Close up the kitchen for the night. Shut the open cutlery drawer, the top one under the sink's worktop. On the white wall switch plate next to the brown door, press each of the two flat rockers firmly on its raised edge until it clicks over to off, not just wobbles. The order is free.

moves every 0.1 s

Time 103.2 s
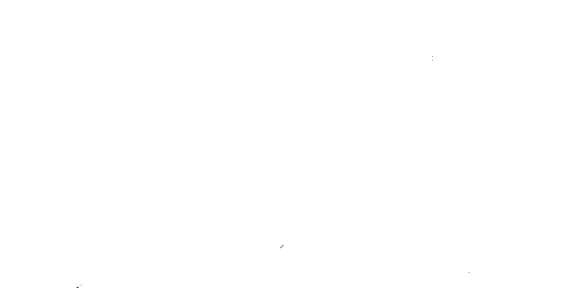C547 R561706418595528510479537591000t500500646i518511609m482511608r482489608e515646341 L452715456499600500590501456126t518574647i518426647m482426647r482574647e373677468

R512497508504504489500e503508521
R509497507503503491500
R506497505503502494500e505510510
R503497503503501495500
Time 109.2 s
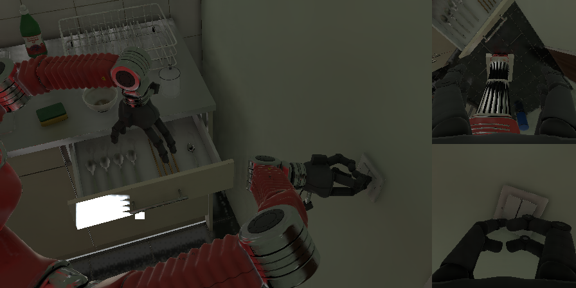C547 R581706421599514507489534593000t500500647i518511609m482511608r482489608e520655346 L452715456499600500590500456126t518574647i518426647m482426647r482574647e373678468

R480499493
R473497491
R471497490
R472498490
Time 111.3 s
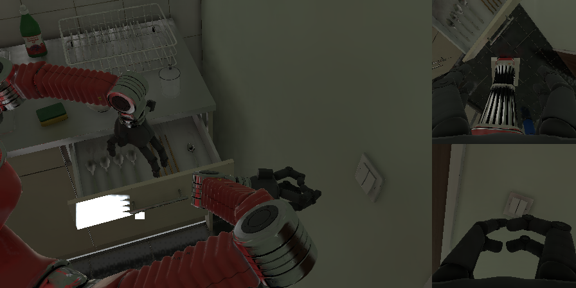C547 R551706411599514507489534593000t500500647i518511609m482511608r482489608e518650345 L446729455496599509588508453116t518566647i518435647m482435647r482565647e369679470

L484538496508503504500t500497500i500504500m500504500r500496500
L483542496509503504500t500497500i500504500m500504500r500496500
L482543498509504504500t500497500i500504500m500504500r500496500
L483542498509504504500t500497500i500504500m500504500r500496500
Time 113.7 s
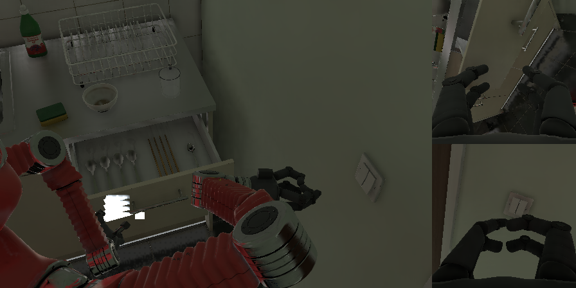C547 R551706411599514507489534593000t500500647i518511609m482511608r482489608e518650345 L409818462480553582556575465057t518539647i518465647m482465647r482534647e384727457

L492515508508503504500t500495500i500505500m500505500r500495500
L494512507507503503500t500495500i500505500m500505500r500495500
L494511505506503503500t500495500i500505500m500505500r500495500
L495508505505502502500t500495500i500505500m500505500r500495500e497514494
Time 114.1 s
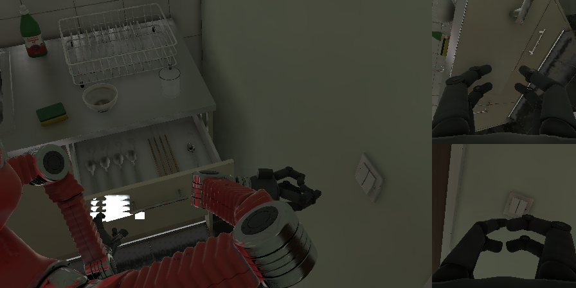C547 R551706411599514507489534593000t500500647i518511609m482511608r482489608e518650345 L406824465481543589551581471046t518533647i518471647m482471647r482528647e385733453

L496507505504502502500t500495500i500505500m500505500r500495500e493515496
L497505504504501501500t500494500i500505500m500505500r500495500
L498503502503501501500t500494500i500505500m500505500r500495500e496509498
L499501500t500494500i500505500m500505500r500495500
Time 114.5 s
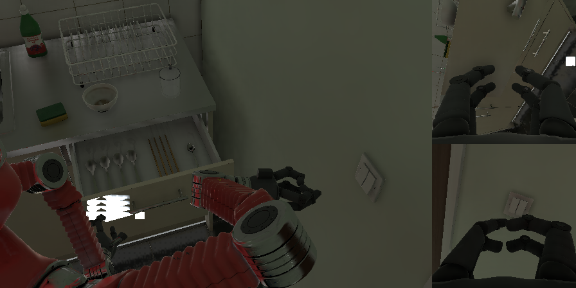C547 R551706411599514507489534593000t500500647i518511609m482511608r482489608e518650345 L405826467482537591548584475035t518527647i518476647m482476647r482523647e383739451

Lt500494500i500505500m500505500r500495500
Lt500494500i500505500m500505500r500495500
Lt500494500i500505500m500506500r500495500
Lt500494500i500505500m500505500r500494500
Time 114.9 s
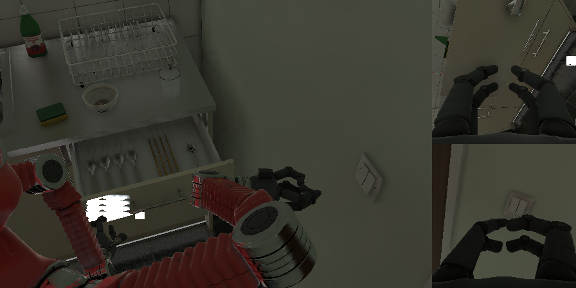C547 R551706411599514507489534593000t500500647i518511609m482511608r482489608e518650345 L405827467482537591548584475021t518519647i518482647m482482647r482518647e382739451

Lt500494500i500506500m500506500r500494500
L499497500t500494500i500506500m500506500r500494500
Lt500494500i500506500m500506500r500494500
Lt500494500i500506500m500506500r500494500
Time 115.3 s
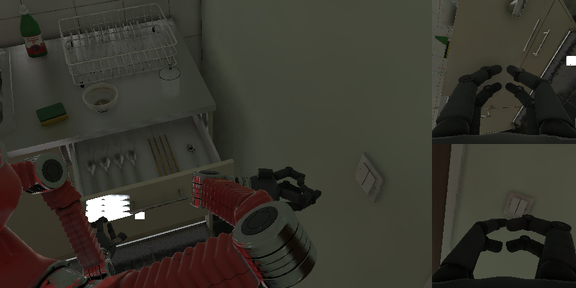C547 R551706411599514507489534593000t500500647i518511609m482511608r482489608e518650345 L405826467482537591548584475006t518511647i518489647m482489647r482510647e382739451

L500498499t500494500i500506500m500506500r500494500
Lt500498499i500502499m500502499r500497499
Lt500490495i500514493m500515493r500485493
L499498502t500478488i500531481m500531481r500469481
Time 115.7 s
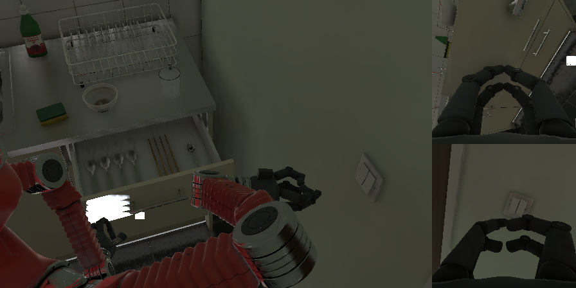C547 R551706411599514507489534593000t500500647i518511609m482511608r482489608e518650345 L405826467482537591548584475000t518506646i518494646m482493647r482506647e382739451

L498498506t500469479i500542467m500543466r500458466
L497498509t500469478i500543465m500543464r500457464
L497499509m500543465
L496499509
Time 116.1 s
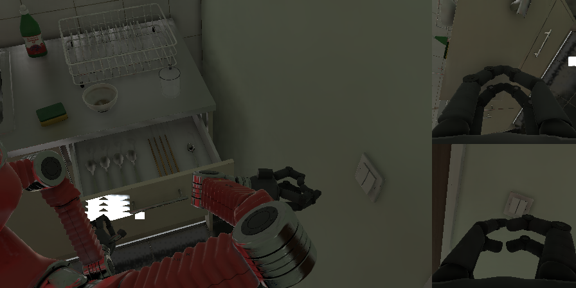C547 R551706411599514507489534593000t500500647i518511609m482511608r482489608e518650345 L404826471482537591548584475000t518504645i518495646m482495646r482504646e381738453

L496498509
L496498509e492499506
L496498509
L496498509
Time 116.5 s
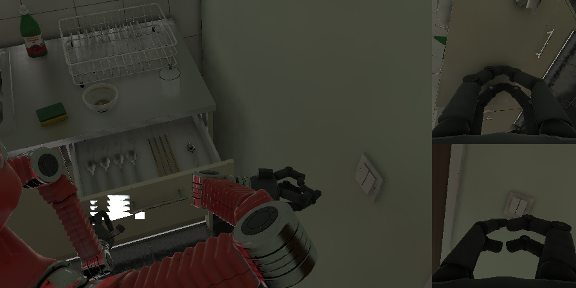C547 R551706411599514507489534593000t500500647i518511609m482511608r482489608e518650345 L402826475482537591548584475000t518504645i518495646m482495646r482504646e378737455

L497498510
L496498512
L495498517t500470479i500542466e491498507
L493498520
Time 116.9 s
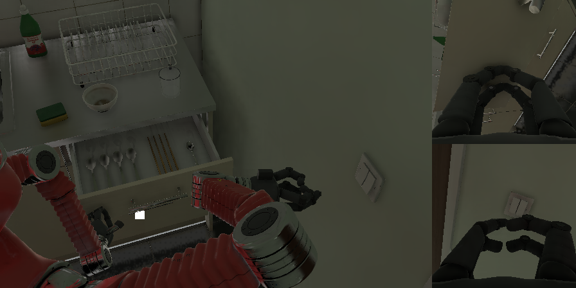C547 R551706411599514507489534593000t500500647i518511609m482511608r482489608e518650345 L401826479483537591548584475000t518504645i518495645m482495646r482504646e376736457

L493498521
L492498522
L492498523e488497509
L492498524
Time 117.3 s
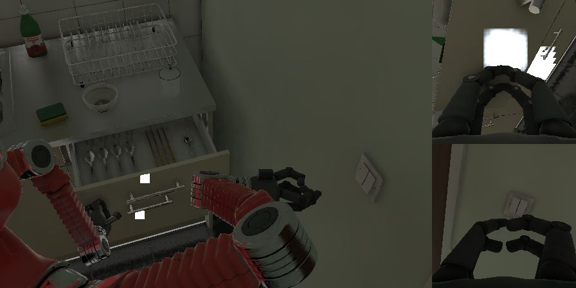C547 R551706410599514507489534593000t500500647i518511609m482511608r482489608e518650345 L398826488483537591548584475000t518504645i518495645m482495646r482504646e372735461

L492498524
L493498524e488497507
L493498525
L493498525
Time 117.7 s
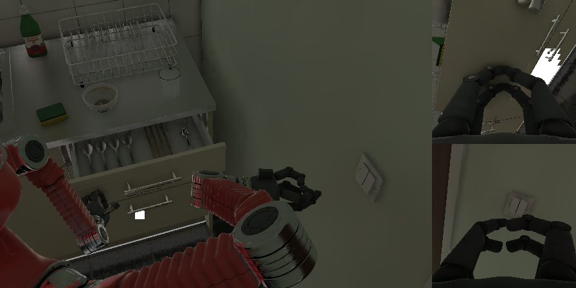C547 R551706411599514507489534593000t500500647i518511609m482511608r482489608e518650345 L395826497482537591548584475000t518504645i518495645m482495646r482504646e368733463

L493498526
L493498525
L492497524e488497507
L492497523
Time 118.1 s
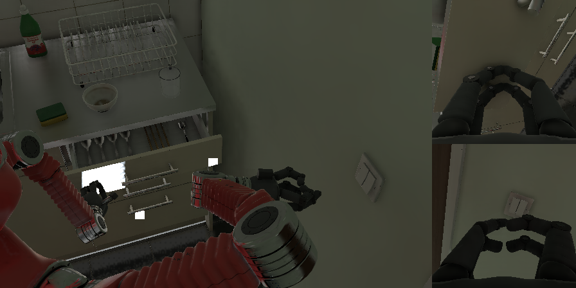C547 R551706411599514507489534593000t500500647i518511609m482511608r482489608e518650345 L392826507482537591548584475000t518504645i518495645m482495646r482504646e364732466

L491497524
L491497523
L491498523
L491498522
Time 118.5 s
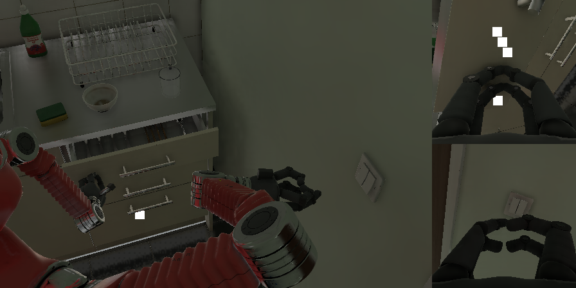C547 R551706411599514507489534593000t500500647i518511609m482511608r482489608e518650345 L389826516483537591548584475000t518504645i518495645m482495646r482504646e361731467

L491498523
L491499523e487503503
L491498523e483505503
L491498521
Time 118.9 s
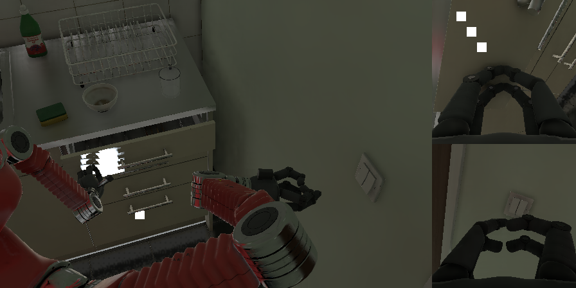C547 R551706411599514507489534593000t500500647i518511609m482511608r482489608e518650345 L386827524483537591548584475000t518504645i518495645m482495646r482504646e356732469

L492499520
L492499519
L492499518
L493499517
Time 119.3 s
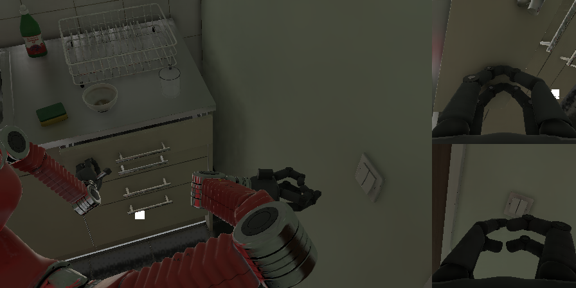C547 R551706411599514507489534593000t500500647i518511609m482511608r482489608e518650345 L383827532483537591548584475000t518504645i518495645m482495646r482504646e354732469

L493498516
L493498515
L494498514
L495498513
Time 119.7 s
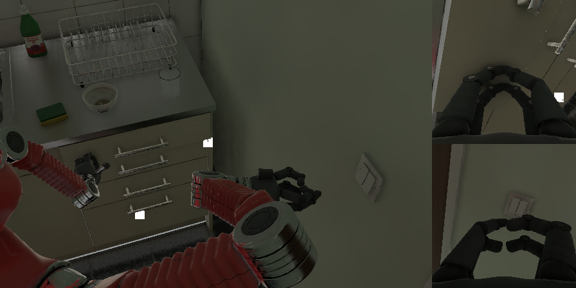C547 R551706411599514507489534593000t500500647i518511609m482511608r482489608e518650345 L382827538483537591548584475000t518504645i518495645m482495646r482504646e353733469

L495498511
L496498510
L496499510
L496499509
